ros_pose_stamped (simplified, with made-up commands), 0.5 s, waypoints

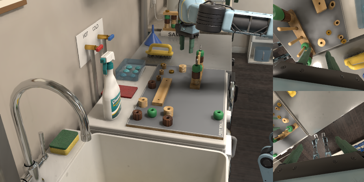R 429 -56 1173, 0 0 -100, 0 -100 0, 110. L 538 204 986, -1 0 -100, 96 -28 0, 50. Base. Camera -92 1441 1509, 53 -69 -48, -80 -59 -3
right_pose: {position: {x: 0.4286, y: -0.0559, z: 1.1729}, orientation: {x: -1.000, y: 0.000, z: 0.000, w: 0.000}}
right_gripper: {position: 0.1100}
left_pose: {position: {x: 0.5375, y: 0.2043, z: 0.9857}, orientation: {x: -0.800, y: -0.599, z: 0.004, w: 0.000}}
left_gripper: {position: 0.0499}
base: {forward: 0.0000, left: 0.0000, turn_left: 0.000}

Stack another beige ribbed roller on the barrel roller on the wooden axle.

right_pose: {position: {x: 0.4282, y: -0.0559, z: 1.1732}, orientation: {x: -1.000, y: 0.000, z: 0.000, w: 0.001}}
left_pose: {position: {x: 0.5526, y: 0.2072, z: 0.8968}, orientation: {x: -0.798, y: -0.603, z: 0.000, w: -0.002}}
base: {forward: -0.0002, left: 0.0001, turn_left: 0.000}
